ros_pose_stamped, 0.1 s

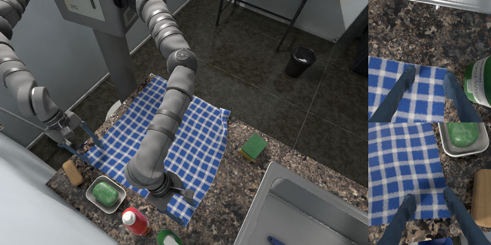R 589 276 34, 11 49 -86, 98 -21 0, 50. L 655 660 36, 12 52 -85, 97 -22 0, 50. Camera 744 660 774, -46 -14 -87, -36 93 4
right_pose: {position: {x: 0.5891, y: 0.2759, z: 0.0340}, orientation: {x: -0.751, y: -0.607, z: -0.203, w: 0.163}}
right_gripper: {position: 0.0502}
left_pose: {position: {x: 0.6555, y: 0.6602, z: 0.0362}, orientation: {x: -0.752, y: -0.599, z: -0.216, w: 0.172}}
left_gripper: {position: 0.0504}

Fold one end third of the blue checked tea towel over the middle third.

right_pose: {position: {x: 0.5891, y: 0.2759, z: 0.0200}, orientation: {x: -0.751, y: -0.607, z: -0.203, w: 0.163}}
left_pose: {position: {x: 0.6564, y: 0.6606, z: 0.0212}, orientation: {x: -0.752, y: -0.599, z: -0.216, w: 0.171}}
